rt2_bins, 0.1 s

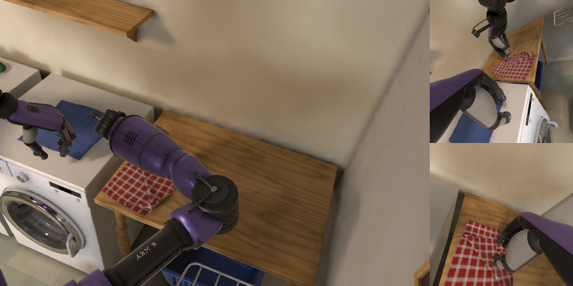R 831 -215 104, 2 0 -100, 86 -51 1, 40, tips 26 49 218, 36 115 220, 7 115 219, -22 116 213, -48 119 191. L 688 130 134, 0 0 -100, -71 71 0, 40, tips 26 -49 217, 36 -115 220, 7 -115 219, -22 -116 213, -48 -120 191. Camera -43 -713 1222, 68 19 -70, 36 -93 9

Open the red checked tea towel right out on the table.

0 115 140 125 128 128 124 195 128 128 128 128 128 128 128 128 128 128 128 128 128 128 128 128 128 128 128 128 128 194 128 128 128 128 128 128 128 128 128 128 128 128 128 128 128
